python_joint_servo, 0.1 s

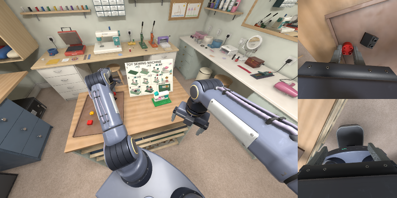R joints -78 24 -36 99 -1 75 44, 307 29 262, 0 0 -100, 0 -100 0, 110. L joints 53 47 -1 51 -12 67 -118, 389 689 31, 0 0 -100, -92 -39 1, 30. Torso joints 530. Base. Camera 36 47 691, 54 37 -75, 57 -82 0
right.servo_j([-1.369, 0.419, -0.626, 1.732, -0.012, 1.308, 0.759])
right.gripper.move(0.110)
left.servo_j([0.928, 0.820, -0.026, 0.882, -0.201, 1.165, -2.054])
left.gripper.move(0.030)
torso.move(0.530)
base.move(0.000, 0.000, 0.000)

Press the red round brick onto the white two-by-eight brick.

left.servo_j([0.926, 0.807, -0.025, 0.877, -0.201, 1.183, -2.055])
left.gripper.move(0.001)
